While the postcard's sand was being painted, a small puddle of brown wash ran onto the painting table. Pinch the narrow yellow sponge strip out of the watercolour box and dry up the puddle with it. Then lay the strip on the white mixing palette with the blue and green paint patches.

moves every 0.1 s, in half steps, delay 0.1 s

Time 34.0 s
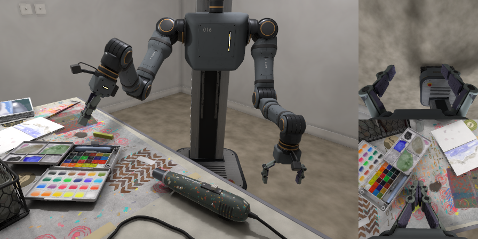C524 R427579426451583471450501587000e457579509 L591645436500600500400500503106e593595517

Re504478514 L501462502e500462496
R501500502e505474515 L501458502e500456496
Re505470517 L500452500e500452496
Re506468519 L501448502e500448496
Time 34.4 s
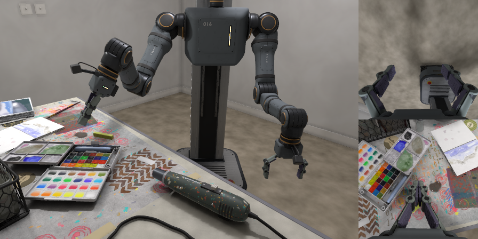C524 R427579426451583472450500587000e457576511 L591639436500600500400500503106e594589517

Re506464519 L501446502e500446496
Re506462519 L501444502e501444497
Re507460516 L501446502e500444496
Re507462516 L501448502e500446496
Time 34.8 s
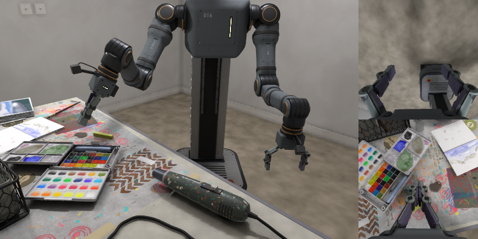C524 R427579426451583471450500587000e458570514 L591630436500600500400500503106e594580517

Re506464515 L501450502e500450496
R501496502e507466512 L501454502e500454496
Re506470508 L501460502e500460496
Re505476507 L501468502e500468496
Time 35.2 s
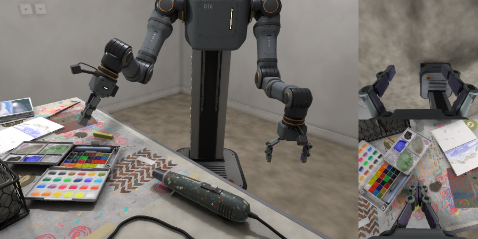C524 R427579426451583471450500587000e459564517 L591622436500600500400500503106e594572517

L501476502e500476496
hold
hold
hold
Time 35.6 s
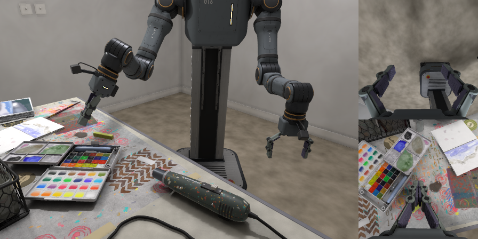C524 R427579426451583471450501587000e459561519 L591619436500600500400500503106e594568517

hold
R504498505501506497536
R507500506503512497500
R515502509504522494500
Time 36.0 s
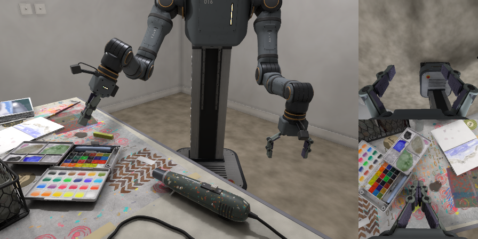C524 R427579426452583472451501587000e460561519 L591619436500600500400500503106e594568517

R520504511505530491500
R523508514506538489500
R524508516505540487500
R523508518504542485500
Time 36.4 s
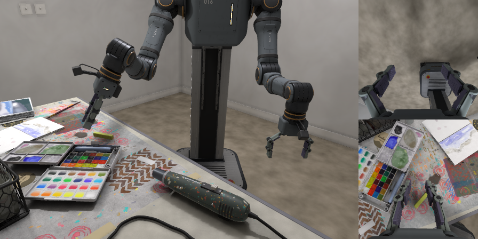C524 R430581428452586483467500594036e463560515 L591619436500600500400500503106e594568517

R523508518503542486500
R523508518503544486500
R525508517501544487500
R526510519500542485500
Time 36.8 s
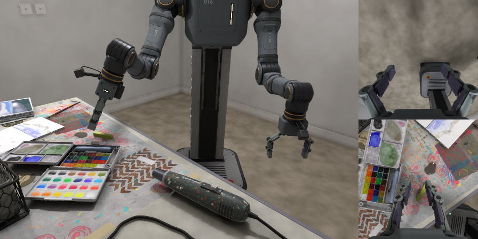C524 R434582431457590496492500600036e466557510 L591619436500600500400500503106e594568517

R524512520500542485500
R521516519498540486500
R516520517499538487500
R512526512498530490500
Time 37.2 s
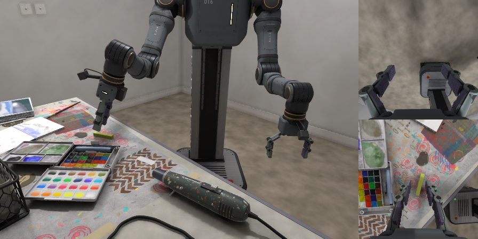C524 R438585434465593505516500599036e466556508 L591619436500600500400500503106e594568517

R508528509499522494500
R507532506499516498500
R506530504500512500500
R503522503
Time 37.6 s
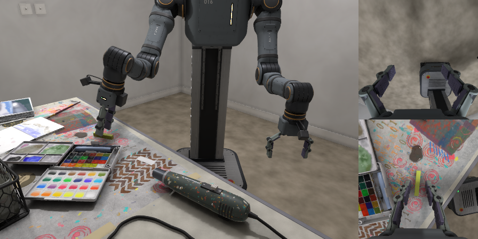C524 R439590435469595509529500596036e466556508 L591619436500600500400500503106e594568517

hold
hold
hold
R501498502500500500464
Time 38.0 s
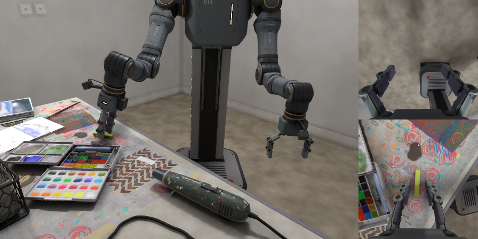C524 R439593435469595510531500595036e467556508 L591619436500600500400500503106e594568517

hold
hold
R501496502
hold
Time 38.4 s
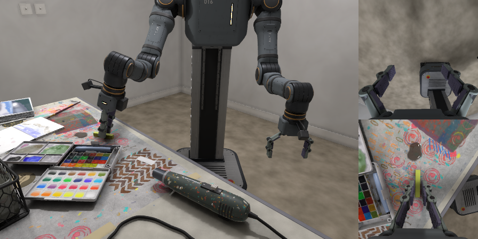C524 R439593435469595510531500595009e467556508 L591619436500600500400500503106e594568517

hold
hold
hold
R501490502500498500500
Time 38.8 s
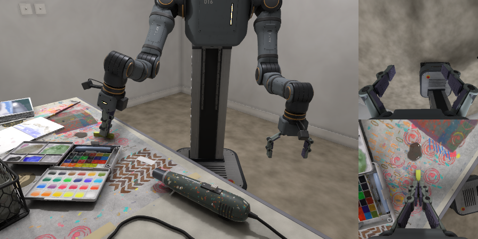C524 R439592435469595510531500595001e467556508 L591619436500600500400500503106e594568517

R499476503500494500500
R494466501500488500500
R487464501500480500500
R478472499500472500500
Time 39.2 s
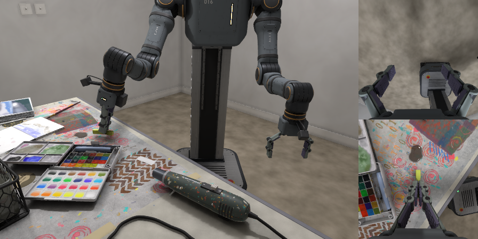C524 R439589435469595509527500596001e466556508 L591619436500600500400500503106e594568517

R467484499500464500500
R460494498500460500500
R457500497500458500500
R457500497498456501500
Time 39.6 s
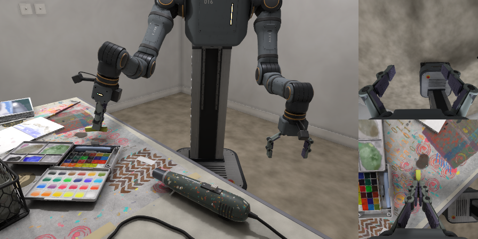C524 R433587434468595503507500600001e462556510 L591619436500600500400500503106e594568517

R457500497498456501500
R457500497498458501500
R458498499500460500500
R464498498500464500500
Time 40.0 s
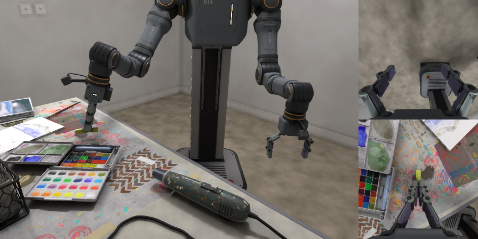C524 R426587433468595494482500598001e456556514 L591619436500600500400500503106e594568517

R471498499500472500500
R482498499500480500500
hold
hold
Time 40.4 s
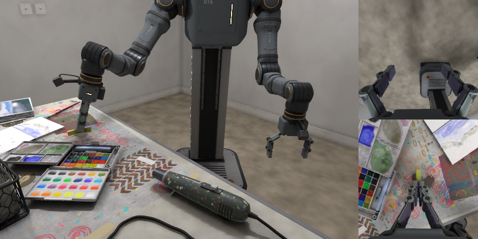C524 R421587433469595489467500594001e451555516 L591619436500600500400500503106e594568517

hold
hold
hold
hold
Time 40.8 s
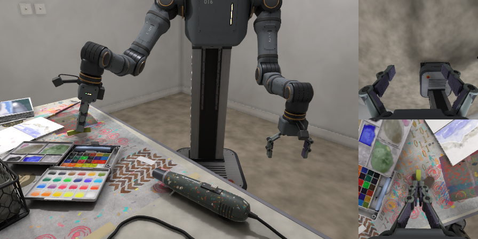C524 R421587433470595489466500594001e451555517 L591619436500600500400500503106e594568517

R503496501
hold
hold
R505508502
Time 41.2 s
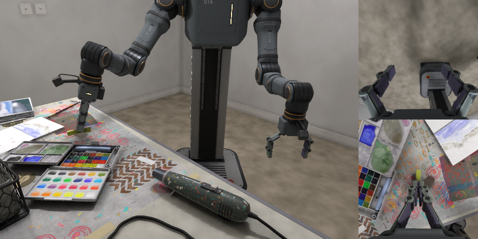C524 R421587433469595489466500594001e451555517 L591619436500600500400500503106e594568517

R509518505
R511526506
R510526509
R506518513
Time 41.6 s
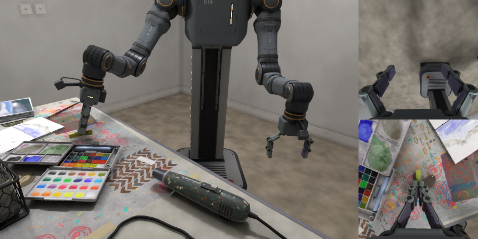C524 R422590433469595489466500594001e452556517 L591619436500600500400500503106e594568517

R498510520
R494502527
R491500530
R491498530
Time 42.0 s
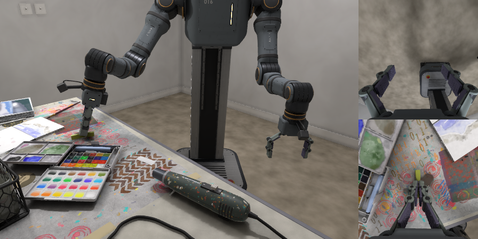C524 R422593436469595489466500594001e451557520 L591619436500600500400500503106e594568517

R491498530
R491498530
R489496531
R489498531
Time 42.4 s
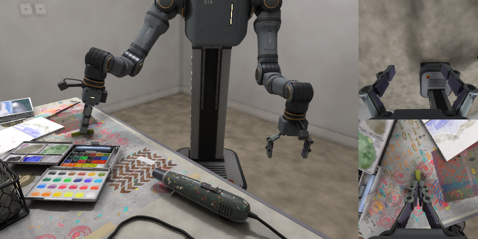C524 R420593441469595489466500594001e447557525 L591619436500600500400500503106e594568517

R490498528
R490500526
R486496519
R480498509
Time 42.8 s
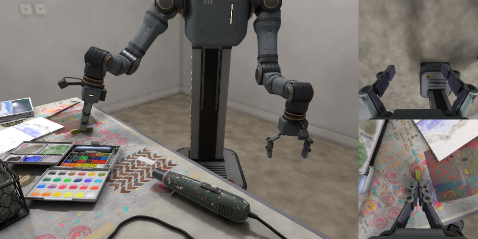C524 R418593445469595489466500594001e443557530 L591619436500600500400500503106e594568517

R477496497
R484498488
R496498480
R505498476
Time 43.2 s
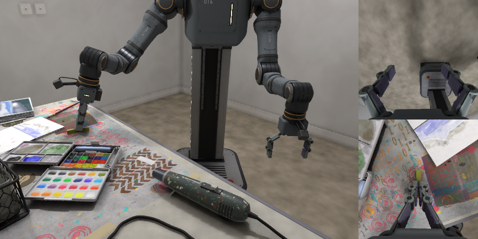C524 R415593444470595489466500594001e441555530 L591619436500600500400500503106e594568517

R510496474
R511496475
R513496475
R511496475
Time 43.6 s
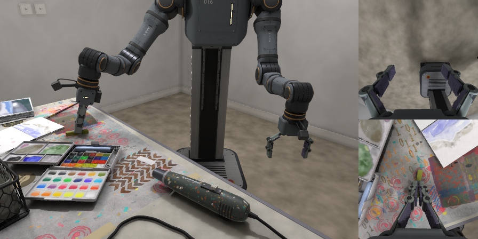C524 R416593440470595489466499594001e445556525 L591619436500600500400500503106e594568517

R510496474
R510496474
R512496473
R512496473
